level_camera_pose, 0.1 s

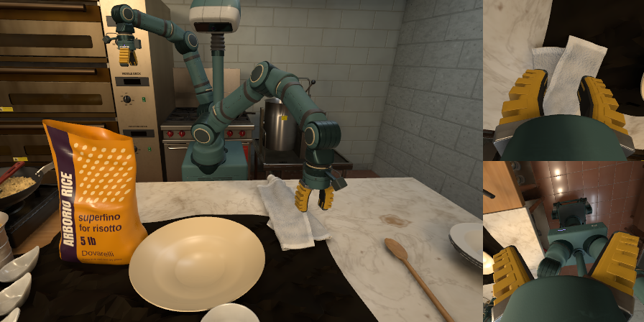R -482 42 1219, 0 100 0, -8 0 100, 87. L 200 369 631, 0 100 1, -98 0 -19, 42. Camera 490, 1 36 93, 100 -2 0
R379510555500600500492500600087 L550592408500600501402500481042

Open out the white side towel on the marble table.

L550592405500600500402500481040
